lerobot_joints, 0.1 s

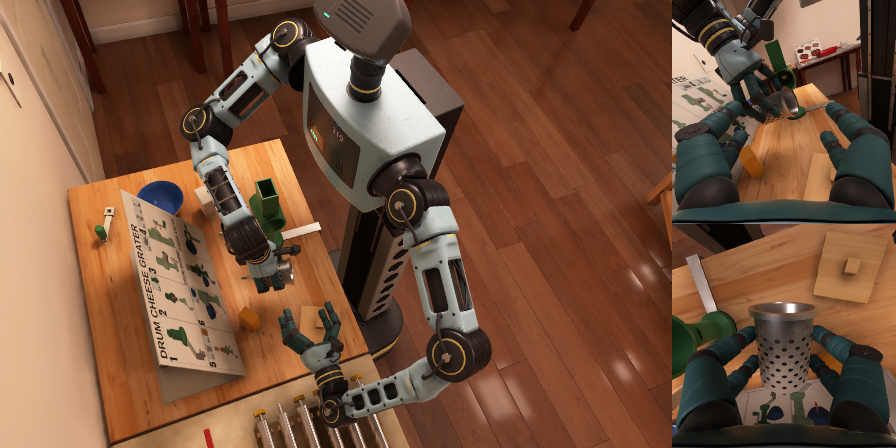R joints 58 3 -84 92 72 -95 21, 300 83 123, -24 1 -97, 39 92 -9, 52, tips 19 -34 130, 19 34 131, -19 34 131, -19 -34 131. L joints 33 73 -84 88 -10 81 111, 286 222 145, -17 -99 0, -93 16 -34, 86, tips 18 51 131, 19 -51 131, -19 -51 131, -19 51 131. Torso joints 841. Base. Camera 548 602 1301, -33 -41 -85, -86 51 8
{"right_j1.pos": 58.2, "right_j2.pos": 3.0, "right_j3.pos": -83.7, "right_j4.pos": 92.1, "right_j5.pos": 72.4, "right_j6.pos": -95.0, "right_j7.pos": 20.6, "right_grip.pos": 47, "right_thumb_x.pos": 18.7, "right_thumb_y.pos": -33.8, "right_thumb_z.pos": 130.2, "right_index_x.pos": 18.6, "right_index_y.pos": 34.3, "right_index_z.pos": 130.7, "right_middle_x.pos": -18.6, "right_middle_y.pos": 34.1, "right_middle_z.pos": 130.6, "right_ring_x.pos": -18.6, "right_ring_y.pos": -34.1, "right_ring_z.pos": 130.7, "left_j1.pos": 33.3, "left_j2.pos": 72.6, "left_j3.pos": -84.3, "left_j4.pos": 87.7, "left_j5.pos": -9.5, "left_j6.pos": 81.2, "left_j7.pos": 110.8, "left_grip.pos": 77, "left_thumb_x.pos": 18.4, "left_thumb_y.pos": 51.3, "left_thumb_z.pos": 131.2, "left_index_x.pos": 18.6, "left_index_y.pos": -51.4, "left_index_z.pos": 131.0, "left_middle_x.pos": -18.6, "left_middle_y.pos": -50.6, "left_middle_z.pos": 131.2, "left_ring_x.pos": -18.6, "left_ring_y.pos": 51.1, "left_ring_z.pos": 131.0, "t1.pos": 840.6, "forward.pos": 0.0, "left.pos": 0.0, "turn_left.pos": 0.0}

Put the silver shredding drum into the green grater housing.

{"right_j1.pos": 53.4, "right_j2.pos": 2.3, "right_j3.pos": -76.2, "right_j4.pos": 83.2, "right_j5.pos": 83.2, "right_j6.pos": -100.4, "right_j7.pos": 46.2, "right_grip.pos": 33, "right_thumb_x.pos": 18.7, "right_thumb_y.pos": -12.6, "right_thumb_z.pos": 125.1, "right_index_x.pos": 18.6, "right_index_y.pos": -0.7, "right_index_z.pos": 119.7, "right_middle_x.pos": -18.6, "right_middle_y.pos": 0.9, "right_middle_z.pos": 119.8, "right_ring_x.pos": -18.6, "right_ring_y.pos": -0.6, "right_ring_z.pos": 119.9, "left_j1.pos": 33.3, "left_j2.pos": 72.5, "left_j3.pos": -84.3, "left_j4.pos": 87.7, "left_j5.pos": -9.5, "left_j6.pos": 81.2, "left_j7.pos": 110.8, "left_grip.pos": 77, "left_thumb_x.pos": 18.4, "left_thumb_y.pos": 50.7, "left_thumb_z.pos": 130.8, "left_index_x.pos": 18.6, "left_index_y.pos": -51.3, "left_index_z.pos": 130.6, "left_middle_x.pos": -18.6, "left_middle_y.pos": -50.7, "left_middle_z.pos": 131.0, "left_ring_x.pos": -18.6, "left_ring_y.pos": 51.5, "left_ring_z.pos": 130.8, "t1.pos": 840.7, "forward.pos": 0.0, "left.pos": 0.0, "turn_left.pos": 0.0}
